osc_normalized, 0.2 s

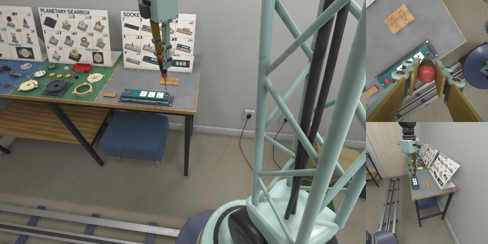R 678 60 221, 0 0 -100, -93 -36 0, 31. Base. Camera 53 186 590, 61 -20 -77, -32 -95 0

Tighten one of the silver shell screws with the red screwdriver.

[0.000, 0.000, -0.036, 0.000, 0.000, 0.000, 0.75, 0.000, 0.000, 0.000]
